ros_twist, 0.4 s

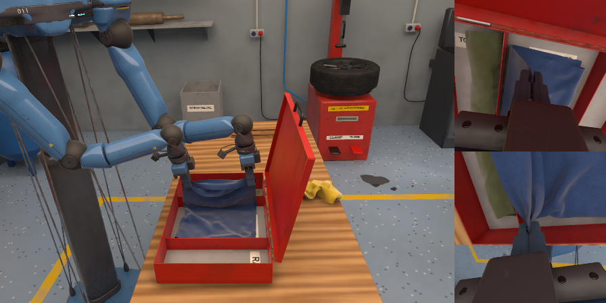R 374 223 153, -6 25 -97, 63 -74 -23, 5. L 551 375 155, 12 4 -99, 65 -76 5, 7. Base. Camera 1231 -470 834, -61 65 -45, 74 67 -4

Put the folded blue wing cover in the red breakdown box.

right_twist: {linear: {x: 0.034, y: -0.050, z: -0.037}, angular: {x: -0.20, y: -0.06, z: 0.00}}
right_gripper: {position: 0.004}
left_twist: {linear: {x: 0.040, y: -0.055, z: -0.041}, angular: {x: -0.04, y: 0.02, z: -0.02}}
left_gripper: {position: 0.005}
cmd_vel: {linear: {x: 0.000, y: 0.000}, angular: {z: 0.000}}
